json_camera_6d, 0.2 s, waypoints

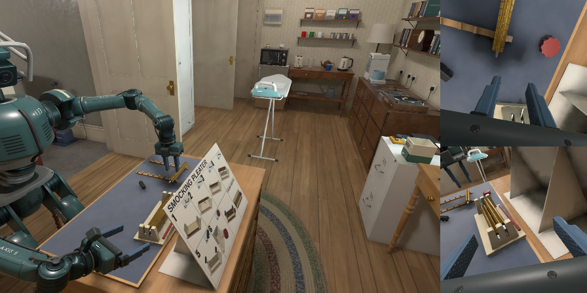R -259 269 732, 54 -10 83, 82 28 -50, 110. L -208 95 1090, 7 90 43, 96 7 -28, 37. Base. Camera 1534, 2 -89 -45
{"right": {"position": [-0.259, 0.269, 0.732], "rotation": [0.182, -0.956, -0.230, 0.818, 0.277, -0.503], "gripper": 0.110}, "left": {"position": [-0.208, 0.095, 1.090], "rotation": [0.282, -0.434, 0.856, 0.957, 0.066, -0.282], "gripper": 0.037}, "base": [0.000, 0.000, 0.000]}

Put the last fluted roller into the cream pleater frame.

{"right": {"position": [-0.259, 0.269, 0.732], "rotation": [0.182, -0.956, -0.230, 0.818, 0.277, -0.503], "gripper": 0.110}, "left": {"position": [-0.207, 0.079, 1.124], "rotation": [0.291, -0.436, 0.852, 0.956, 0.094, -0.278], "gripper": 0.037}, "base": [0.000, 0.000, 0.000]}
